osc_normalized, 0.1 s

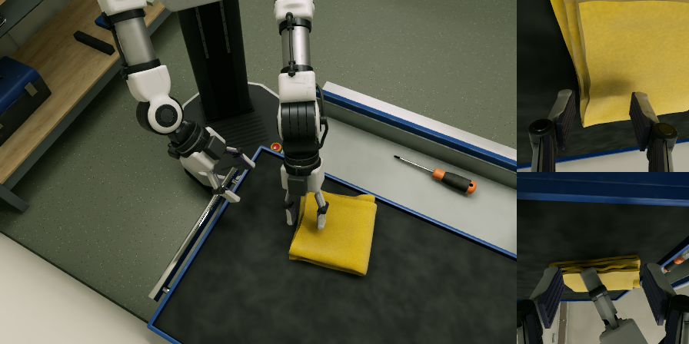R 701 -81 1035, 39 51 -76, -79 61 0, 70. L 809 25 1003, 48 -7 -87, 51 83 22, 50. Camera 1087 -117 1766, -47 9 -88, 28 96 -5

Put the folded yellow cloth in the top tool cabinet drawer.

[0.000, 0.000, 0.000, 0.000, 0.000, 0.000, -0.45, 0.000, 0.000, 0.000, 0.000, 0.000, 0.000, -0.03]
